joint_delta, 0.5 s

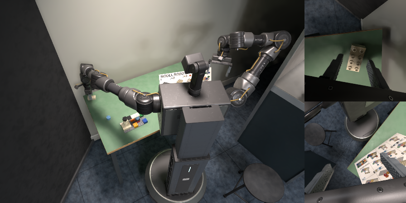R joints 144 42 -88 136 -72 66 -143, 266 -216 1170, -21 6 -98, 30 95 0, 110. L joints 84 52 -113 32 -71 21 -13, 513 677 776, 0 0 -100, 100 4 0, 54. Torso joints 672. Base. Camera -660 303 2022, 65 -8 -76, -10 -99 1

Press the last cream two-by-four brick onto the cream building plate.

L477487495475520517499500 B500500500
